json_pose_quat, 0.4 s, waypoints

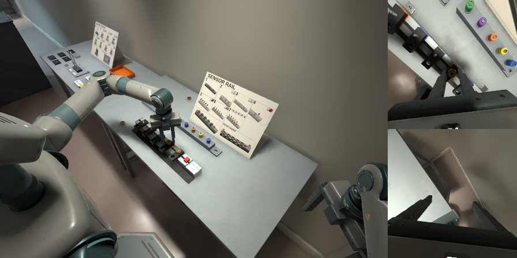R 525 -499 244, 0 0 -100, -65 -76 0, 128. L 526 161 79, 0 0 -100, 82 -57 0, 35. Base. Camera 174 -387 814, 48 51 -71, 71 -70 -1
{"right": {"position": [0.525, -0.499, 0.244], "rotation": [0.000, -0.937, 0.348, 0.000], "gripper": 0.128}, "left": {"position": [0.526, 0.161, 0.079], "rotation": [0.001, -0.886, -0.464, -0.002], "gripper": 0.035}, "base": [0.000, 0.000, 0.000]}

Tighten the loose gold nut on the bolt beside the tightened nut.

{"right": {"rotation": [0.002, -0.938, 0.347, 0.001]}, "left": {"position": [0.527, 0.160, 0.079], "rotation": [0.001, -0.962, -0.274, -0.001], "gripper": 0.018}, "base": [0.000, -0.001, -0.001]}
